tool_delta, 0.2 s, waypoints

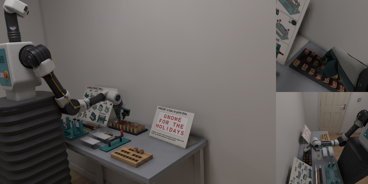R -161 518 1668, -16 98 13, 65 1 76, 10, tips 15 29 124, 15 65 126, 6 44 74, -10 40 66, -21 39 59. Base. Camera 595, -2 20 98, 100 8 0

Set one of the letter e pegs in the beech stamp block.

R511510515498500507501t500500500i500500500m500500500r500500500l500500500 B500500500
